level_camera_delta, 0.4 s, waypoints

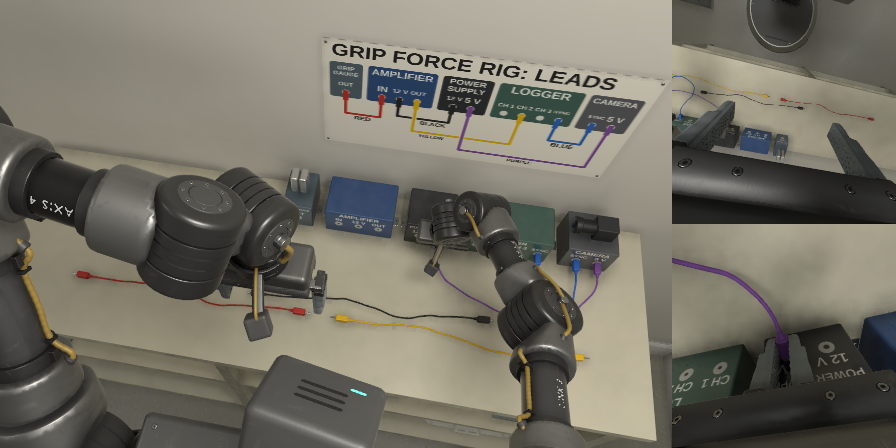R 229 1188 587, 5 97 26, -98 0 18, 13. L -85 689 267, 0 100 0, -98 0 18, 110. Base. Camera 1235, 0 88 47, 100 1 0

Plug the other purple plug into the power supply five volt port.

R499500497500500500516 L500500499500500500500 B500500500
